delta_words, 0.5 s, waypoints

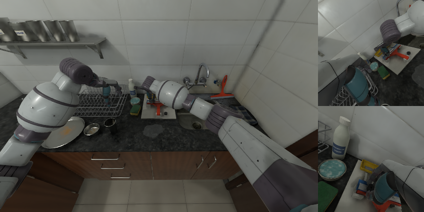R -62 572 708, -2 100 0, 19 1 98, 17, tips 21 40 153, 34 78 154, 9 77 153. L -273 400 508, 0 100 0, -26 0 -97, 86, tips 21 -5 153, 30 -111 155, 6 -112 154. Base. Head 0 42. Camera 645, 0 67 74, 100 0 0

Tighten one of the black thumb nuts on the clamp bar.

R down 1 cw 2 tipright 1 open 3t500498500i500501500m500501500 L up 1 away 1 tipright 1 open 1t500500500i500500500m500500500 B500500500
